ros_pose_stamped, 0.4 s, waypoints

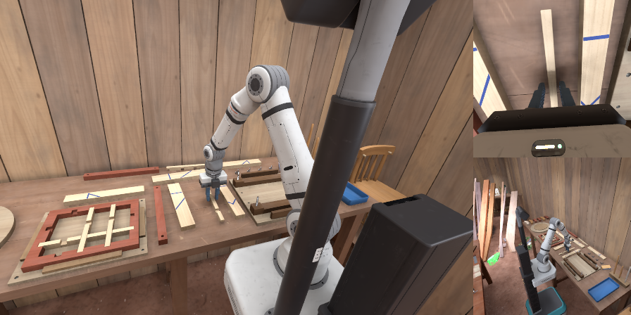R 486 160 29, 0 -1 -100, 2 -100 1, 28. Base. Camera -291 395 626, 83 -35 -43, -35 -93 9
pose: {position: {x: 0.4865, y: 0.1600, z: 0.0288}, orientation: {x: 1.000, y: 0.012, z: -0.001, w: 0.003}}
gripper: {position: 0.0285}
base: {forward: 0.0000, left: 0.0000, turn_left: 0.000}

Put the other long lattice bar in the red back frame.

pose: {position: {x: 0.4858, y: 0.1602, z: 0.0172}, orientation: {x: 1.000, y: 0.012, z: -0.001, w: 0.003}}
